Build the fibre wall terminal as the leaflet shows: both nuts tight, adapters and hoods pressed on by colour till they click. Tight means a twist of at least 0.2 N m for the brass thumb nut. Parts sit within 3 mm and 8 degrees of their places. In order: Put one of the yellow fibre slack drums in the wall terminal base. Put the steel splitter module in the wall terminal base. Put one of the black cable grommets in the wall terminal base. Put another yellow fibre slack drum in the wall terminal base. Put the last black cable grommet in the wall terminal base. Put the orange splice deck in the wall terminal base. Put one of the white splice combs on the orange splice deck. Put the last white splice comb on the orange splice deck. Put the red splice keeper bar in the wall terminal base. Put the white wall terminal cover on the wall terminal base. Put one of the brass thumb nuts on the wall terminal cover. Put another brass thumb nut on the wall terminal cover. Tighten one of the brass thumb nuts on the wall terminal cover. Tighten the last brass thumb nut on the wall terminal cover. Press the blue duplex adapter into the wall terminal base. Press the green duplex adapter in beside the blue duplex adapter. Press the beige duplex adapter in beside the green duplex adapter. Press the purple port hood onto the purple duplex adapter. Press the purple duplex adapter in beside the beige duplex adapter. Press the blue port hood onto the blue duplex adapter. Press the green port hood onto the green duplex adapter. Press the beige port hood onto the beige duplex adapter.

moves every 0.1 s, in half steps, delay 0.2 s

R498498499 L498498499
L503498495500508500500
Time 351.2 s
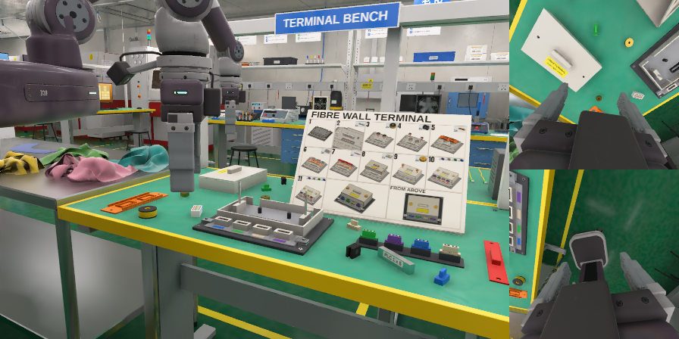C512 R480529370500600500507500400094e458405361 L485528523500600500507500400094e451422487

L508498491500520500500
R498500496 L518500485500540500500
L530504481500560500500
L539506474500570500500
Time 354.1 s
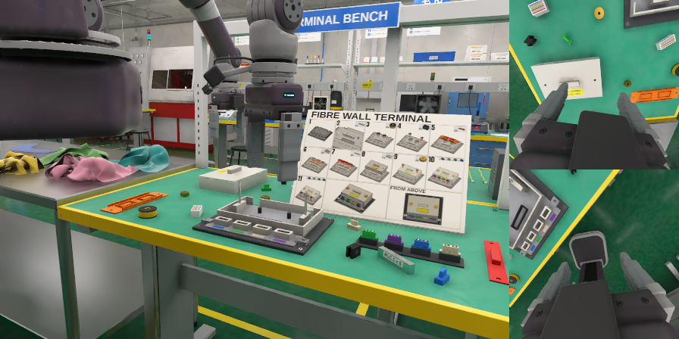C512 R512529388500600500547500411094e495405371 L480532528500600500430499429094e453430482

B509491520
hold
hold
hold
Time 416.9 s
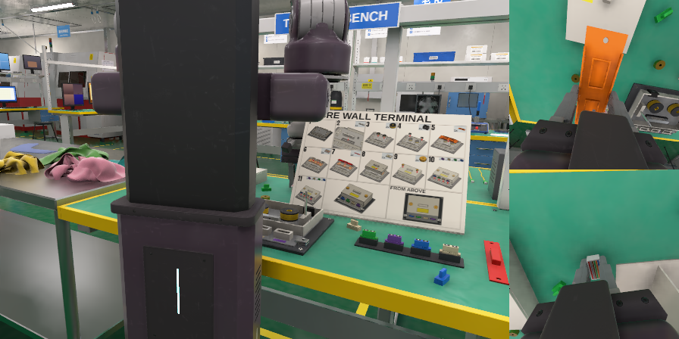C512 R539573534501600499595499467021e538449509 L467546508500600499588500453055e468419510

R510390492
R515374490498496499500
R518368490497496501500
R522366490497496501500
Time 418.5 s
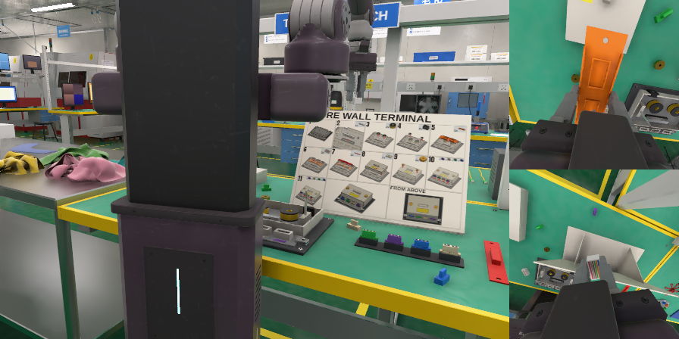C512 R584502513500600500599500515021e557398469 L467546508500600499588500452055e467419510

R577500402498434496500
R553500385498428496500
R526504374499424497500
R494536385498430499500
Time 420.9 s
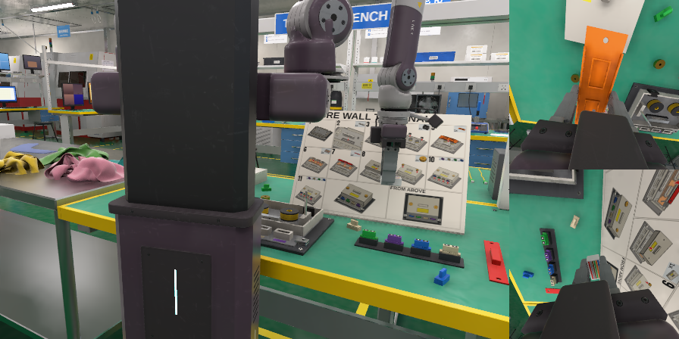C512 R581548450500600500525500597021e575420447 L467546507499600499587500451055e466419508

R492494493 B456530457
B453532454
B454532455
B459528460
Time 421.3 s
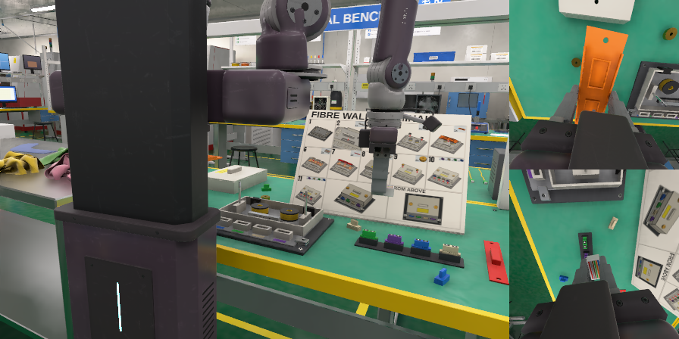C512 R564547422501600501537499593021e559420421 L458546493500600500580500440055e459419495

B468521468
B479514479
R504502505499500502500 B491506491
R506502506
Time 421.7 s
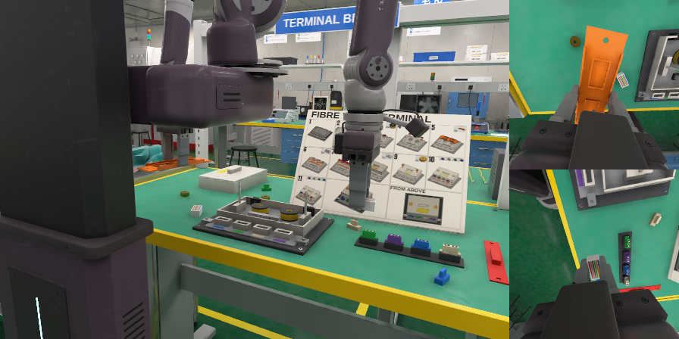C512 R549547402502600501546498589021e545420402 L450546483500600500574500432055e452419486

hold
hold
hold
hold
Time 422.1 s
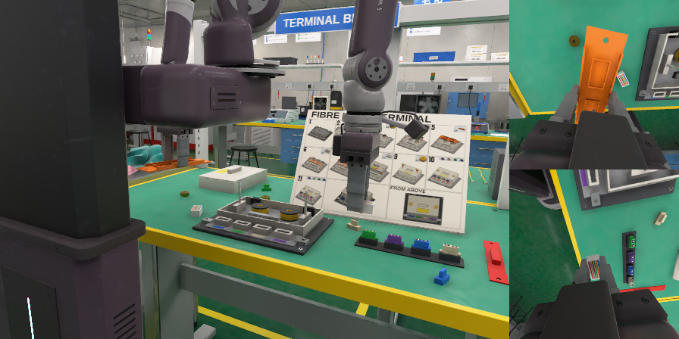C512 R550547403501600500546500589021e544420402 L452546484500600499574500432055e452419486

hold
hold
hold
L522500487500514500500
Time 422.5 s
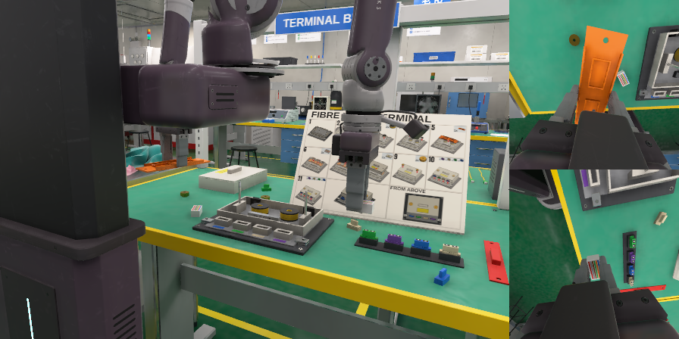C512 R549547403501600500546499589021e544420402 L451546484500600499574500432055e452419485

L548500475500532500500
L575500463500554500500
L599500454498570499500
L613500451499576497500
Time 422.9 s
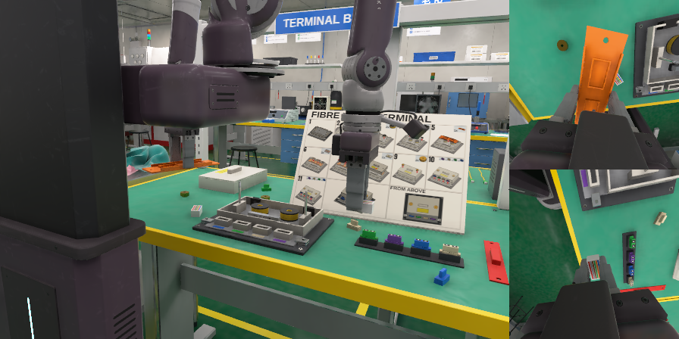C512 R549547403501600500546499589021e544420402 L461546479499600500556500417055e460419478

L615502448499580497500
L616504441499580497500
L618506435498580499500
L617502437498574499500
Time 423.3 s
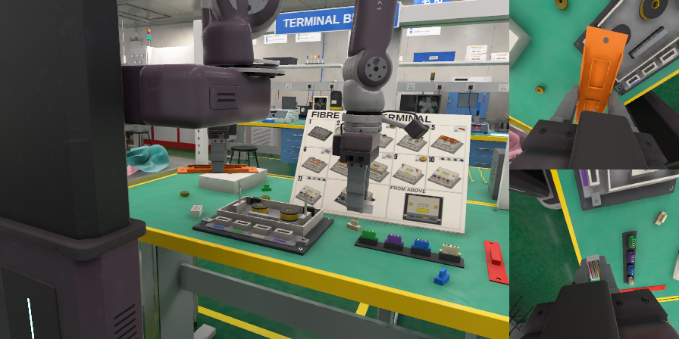C512 R549547403501600500546499589021e544420402 L487547468499600500500500400055e474421463

L610502445499566497500
L584510461499542497500
L554516476498518499500
L527516490
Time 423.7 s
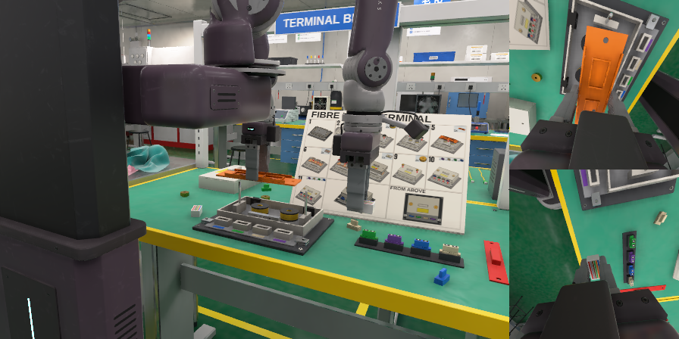C512 R550547403501600500546499589021e544420402 L510549457498600501455500411055e483427452

L510510499
L502504501
hold
hold
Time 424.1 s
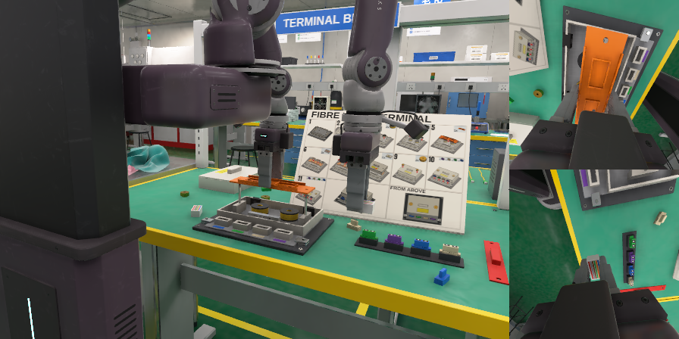C512 R549547403501600500546499589021e544420402 L514551455498600500453499412055e485431451

hold
hold
hold
L497498501
L495498501
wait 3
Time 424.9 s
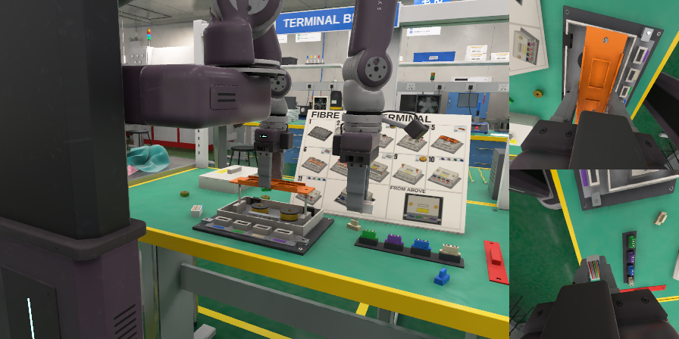C512 R549547403501600500546499589021e544420402 L513551456498600500453499412055e485431452

hold
L499498502
L501498503
L503496507
L502498508
L499502506
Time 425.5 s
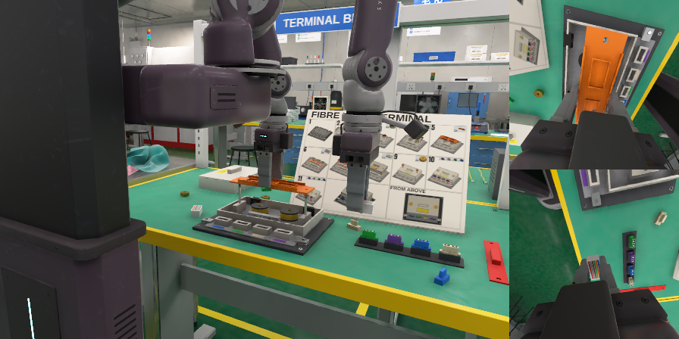C512 R549547403501600500546499589021e544420402 L514551456498600500453499412055e485431452

L497506501
L498506499
L498508499
L498510499
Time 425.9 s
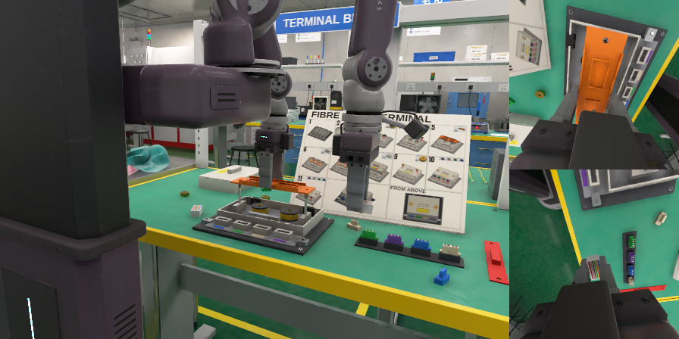C512 R549547403501600500546499589021e544420402 L514552457499600500453499412055e485432453

L498514499
L498520499
L500500500
hold
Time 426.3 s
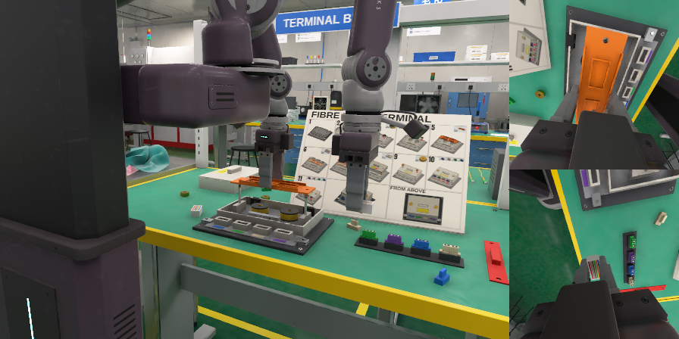C512 R549547402501600500546499589021e544420402 L514552457499600500453499412055e485432453

hold
hold
hold
hold
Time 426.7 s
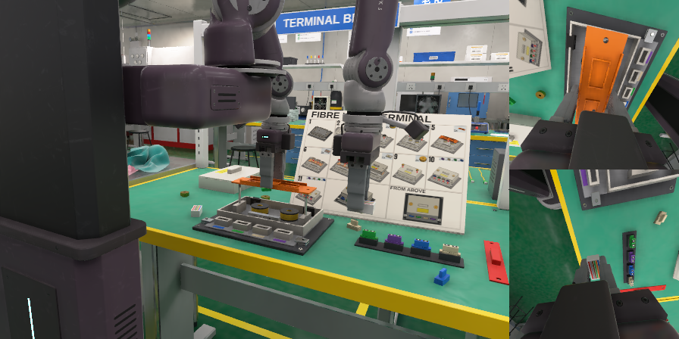C512 R550547403501600500546499589021e544420402 L515552457499600500453499412055e485432453

L497498501
L497494501
L497492501
L497494498
L495496497
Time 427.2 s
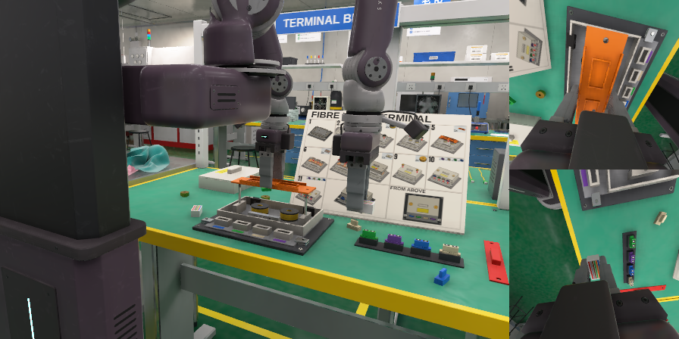C512 R550547403501600500546499589021e544420402 L515551457498600500453499412055e485431453

L494498494502500501500
hold
L498504496
L499506497
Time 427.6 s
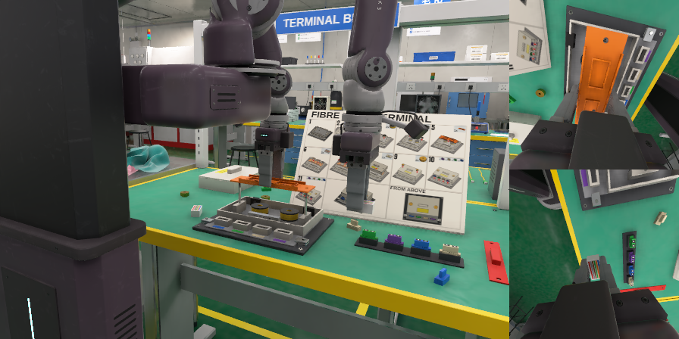C512 R549547403501600500546499589021e544420402 L514551456498600501453500412055e485431452

L497504501
L494498506
hold
L494498499
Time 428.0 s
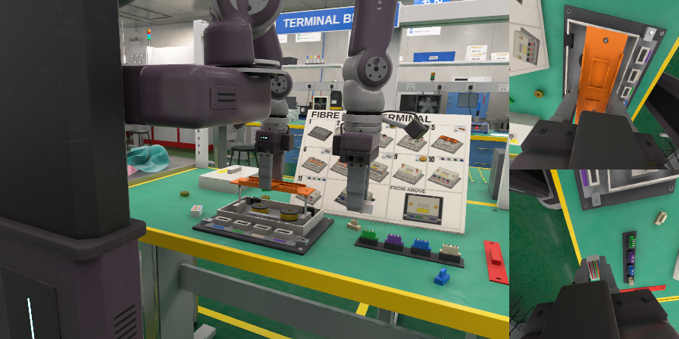C512 R549547403501600500546499589021e544420402 L514552456498600501453500412055e485432452

L496498495
L500500493
L504498498
L503498502
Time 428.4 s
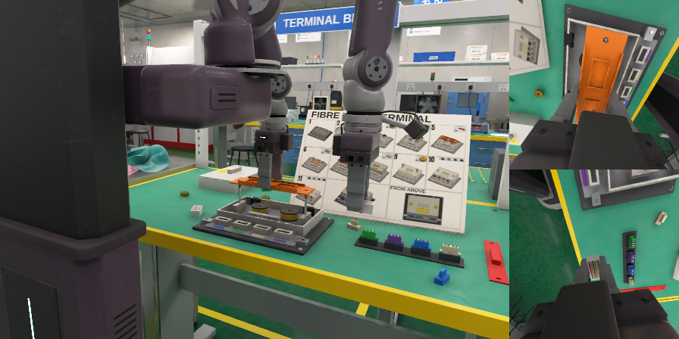C512 R549547403501600500546499589021e544420402 L514552456498600501453500412055e485432451

L499500506
L497502505
L496504502
L498506499
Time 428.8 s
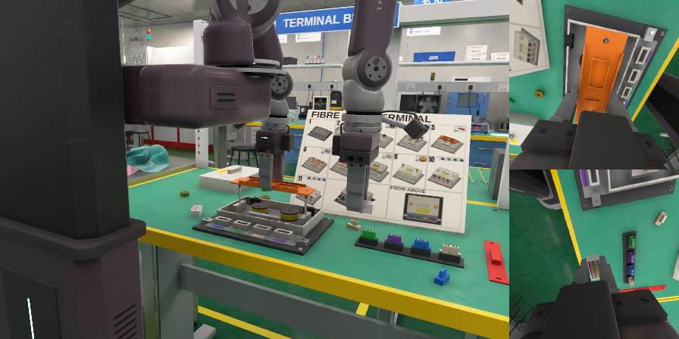C512 R549547403501600500546499589021e544420402 L514552457498600500453499412055e485432452

L497508498
L496510500
L496508500
L497508498
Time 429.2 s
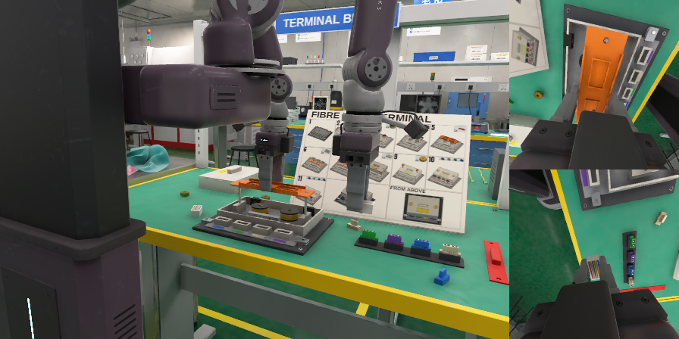C512 R549547403501600500546499589021e544420402 L514554456498600501453500412055e486433452

hold
L498502499
L496502500
L495500501
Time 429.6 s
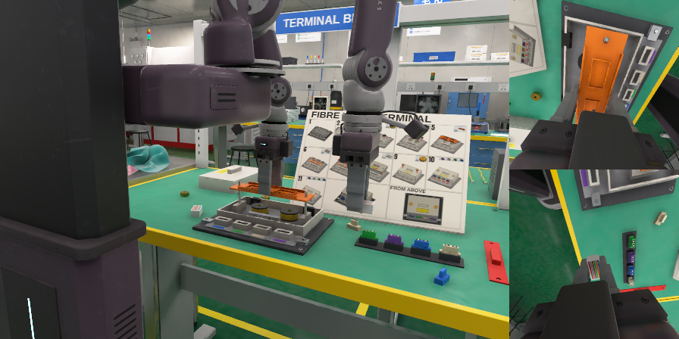C512 R549547403501600500546499589021e544420402 L514556456498600501453500412055e486435452

L496500502
L499500502
L498500499
L495498497
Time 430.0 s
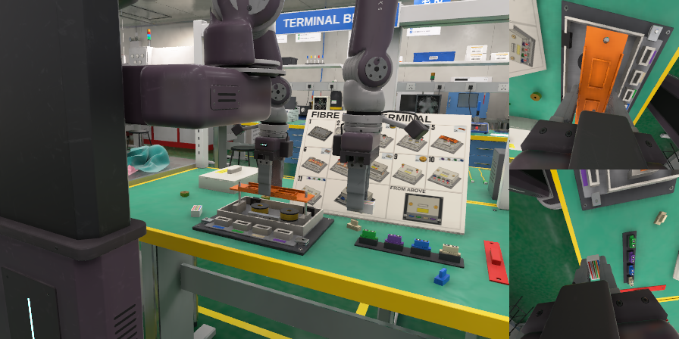C512 R550547403501600500546499589021e544420402 L514556456498600501453500412055e486435452

L497498498
L498500499
L497504501
L497506501
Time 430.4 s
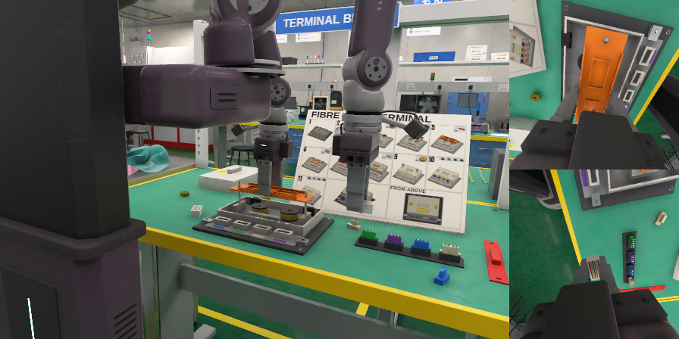C512 R549547403501600500546499589021e544420402 L514556456498600501453500412055e486435452

L497508501
L497510501
L497508498
L497508498
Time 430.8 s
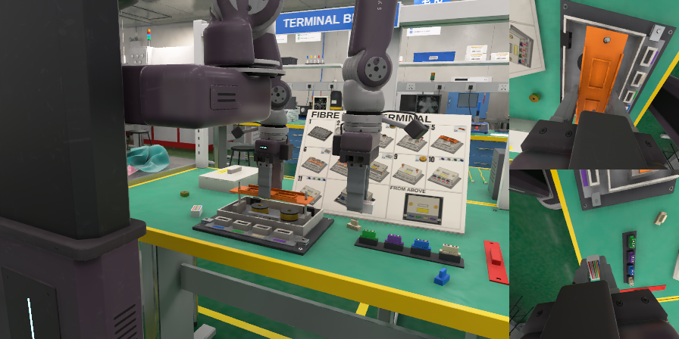C512 R549547403501600500546499589021e544420402 L514558456498600501453500412055e487437452

L498508499
L498508499
L497508501
L497508501
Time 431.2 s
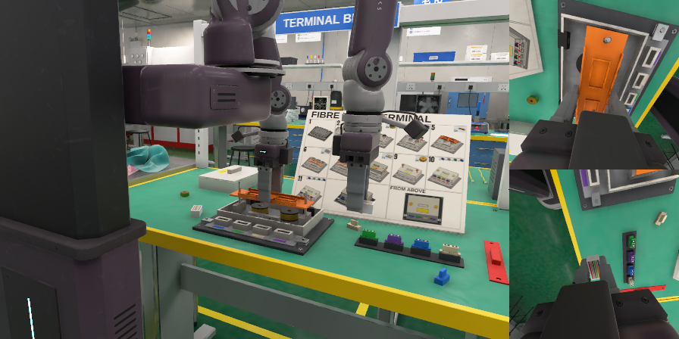C512 R549547403501600500546499589021e544420402 L514561456498600501453500412055e488439452

L498508499
L498508499
L498510499
L497510501
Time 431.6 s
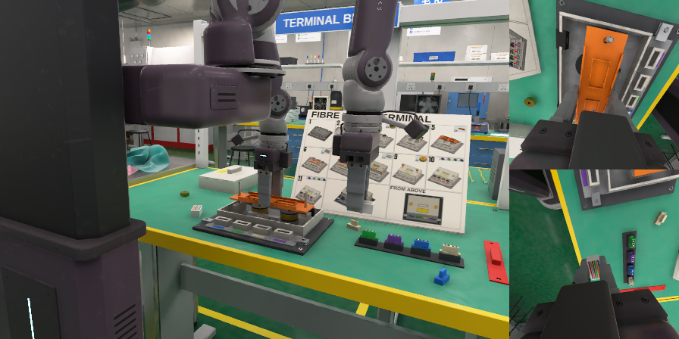C512 R549547403501600500546499589021e544420402 L514563456498600501453500412055e488441452

L498508499
L498508499
L498510499
L497508501
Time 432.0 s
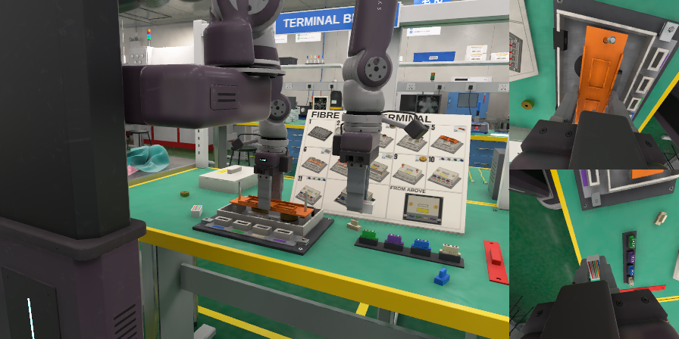C512 R549547403501600500546499589021e544420402 L514565456498600501453500412055e489444452

hold
hold
hold
L499498502500500500500
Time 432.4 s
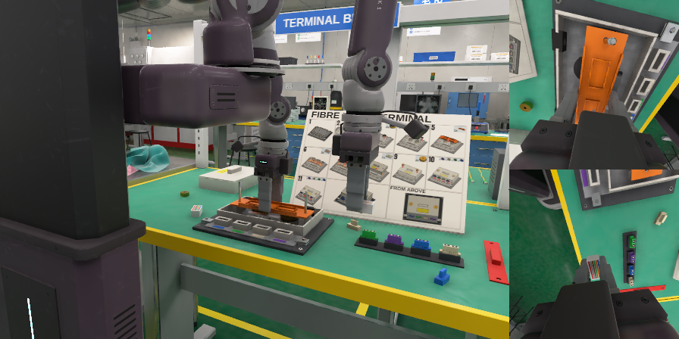C512 R549547403501600500546499589021e544420402 L514566456498600500453499412055e489444453

hold
hold
L498498499
hold
hold
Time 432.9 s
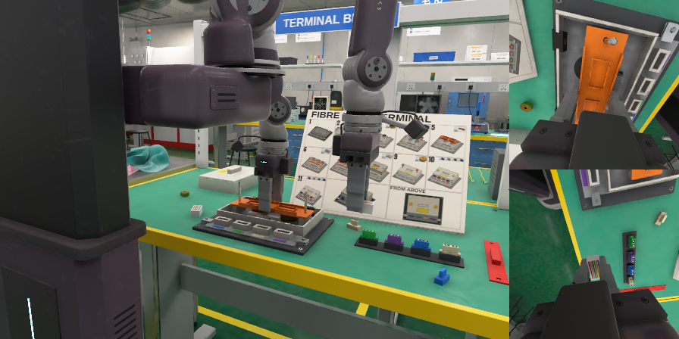C512 R549547403501600500546499589021e544420402 L514566456498600500453499412055e489444453

hold
hold
L497498501500500500514
L497498501500500500511
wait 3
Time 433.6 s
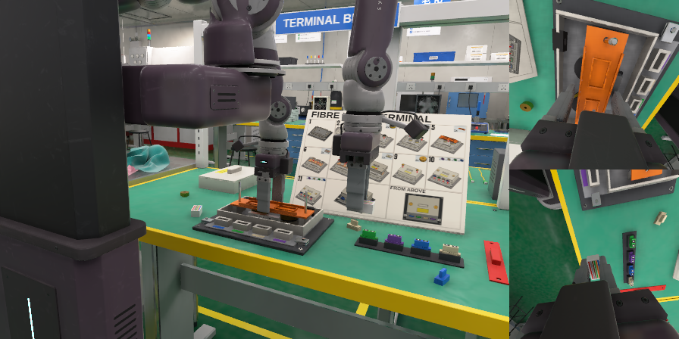C512 R549547403501600500546499589021e544420402 L514566456498600500453499412066e489444453

hold
R484498519 L497480501
R470498543 L489460503501506498500
R457498572 L452448511499532497500
R445500595 L416442520497558498500
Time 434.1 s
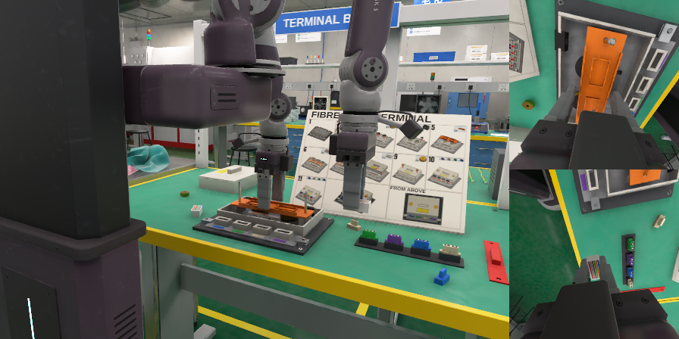C512 R547547407501600500547500589021e543420407 L513562457499600501451500413066e488440453

R439498606 L396444526497572501500
R436494611 L386454527499578502500
R437494609504502500500 L387484526502580501500
R439500606 L390516525502578501500
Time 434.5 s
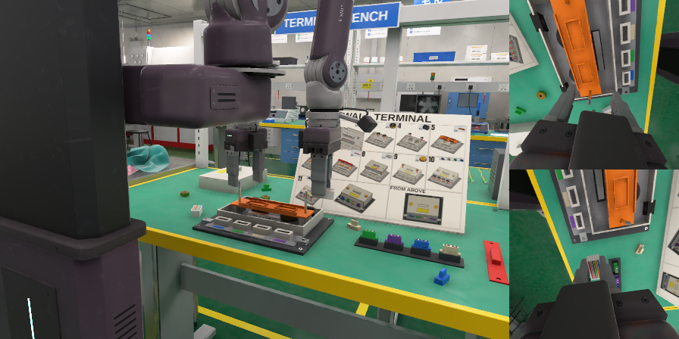C512 R534547429502600499546500589021e532420429 L493550462500600499415500447066e478425458

R448524595 L402546520501566503500e495540548
R457548579 L417566518501552503500e513566552
R475556553 L436566513502534501500
R492552525502500501500 L459550506
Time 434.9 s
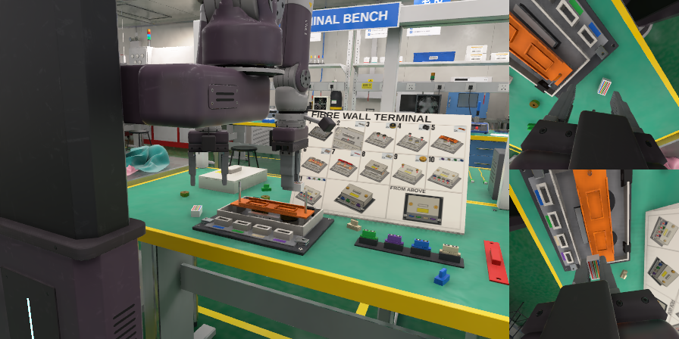C512 R522553449502600499547500588021e520426446 L471559467499600500400499495066e476432468

R498532508 L479530499502504501500
R498514499 L493514496
R500504500 L498504496
hold
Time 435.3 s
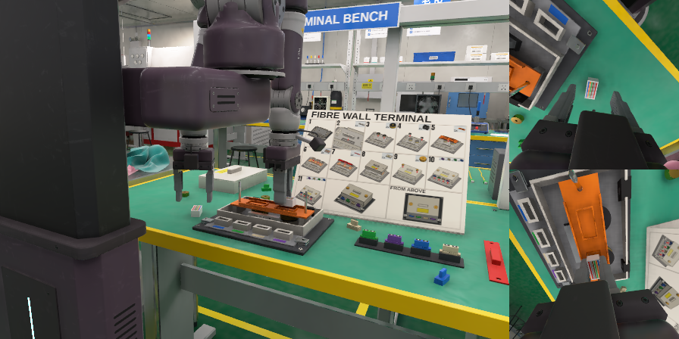C512 R521561452501600500547499588021e518434449 L466566467499600500400499502066e477440472

hold
L500500500
hold
hold
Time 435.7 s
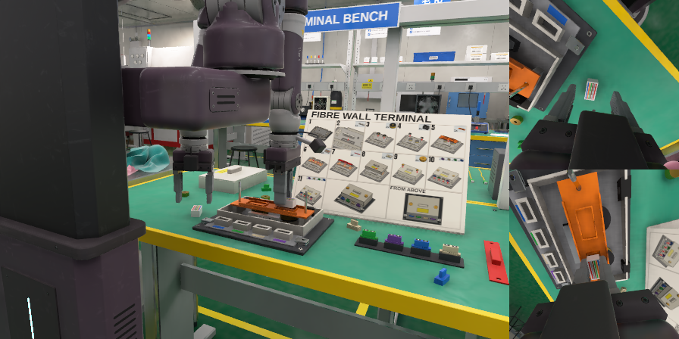C512 R521561453501600500547499588021e519434449 L466567467499600500400499502066e477441472

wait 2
R498500499
R499502497
R499504497
R499506497
